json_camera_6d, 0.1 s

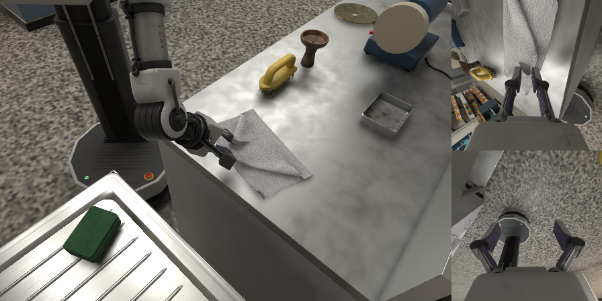R -739 61 521, -3 63 78, -100 1 -5, 96. L 8 -11 659, 53 18 83, -59 78 20, 20. Camera 566, 3 -63 -78
{"right": {"position": [-0.739, 0.061, 0.521], "rotation": [0.043, 0.779, -0.626, -0.998, 0.013, -0.053], "gripper": 0.096}, "left": {"position": [0.008, -0.011, 0.659], "rotation": [0.613, 0.593, -0.522, -0.588, 0.783, 0.200], "gripper": 0.020}}

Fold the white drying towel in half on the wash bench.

{"right": {"position": [-0.738, 0.061, 0.521], "rotation": [0.043, 0.779, -0.625, -0.998, 0.012, -0.055], "gripper": 0.096}, "left": {"position": [0.026, -0.018, 0.661], "rotation": [0.764, 0.443, -0.469, -0.490, 0.871, 0.026], "gripper": 0.023}}
